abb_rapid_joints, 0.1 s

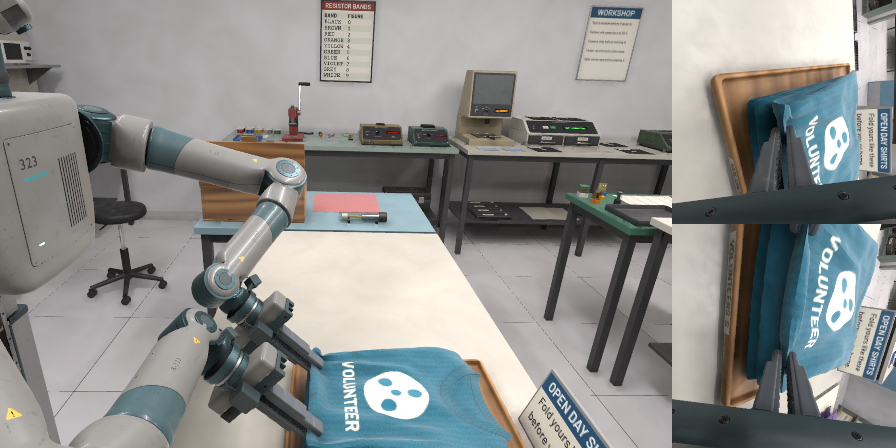R joints 61 41 -99 129 9 -86 6, 574 -163 75, 72 0 -69, 69 1 72, 8. L joints 76 13 -116 118 21 -93 29, 573 4 74, 72 1 -69, 69 1 72, 8. Torso joints 772. Base. Camera 589 -717 651, 3 94 -35, 100 -2 3
T_ROB_R: MoveAbsJ [61.1,40.9,-99.2,129.0,8.7,-86.5,6.1], vmax, fine, tool0;
T_ROB_R: g_MoveTo 8.5;
T_ROB_L: MoveAbsJ [76.3,12.7,-116.1,118.2,21.4,-93.5,29.1], vmax, fine, tool0;
T_ROB_L: g_MoveTo 8.0;
Set_torso [771.9];
Set_base [0.0,0.0,0.0];

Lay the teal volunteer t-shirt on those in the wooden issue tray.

T_ROB_R: MoveAbsJ [60.2,40.9,-99.8,129.4,6.6,-87.0,6.6], vmax, fine, tool0;
T_ROB_R: g_MoveTo 8.1;
T_ROB_L: MoveAbsJ [75.6,12.1,-117.0,118.4,20.0,-94.8,29.9], vmax, fine, tool0;
T_ROB_L: g_MoveTo 4.8;
